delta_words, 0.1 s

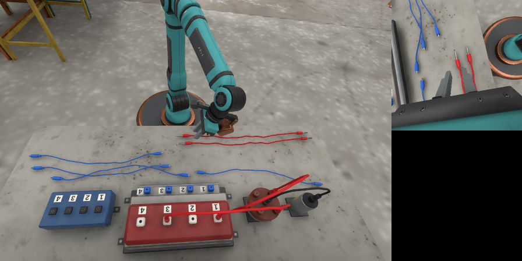R 52 626 443, -42 91 -1, -6 -2 100, 24. Base. Camera 720, 6 81 59, 100 -8 0

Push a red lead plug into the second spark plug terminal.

R left 10 down 13 away 4 ccw 3 B500500500
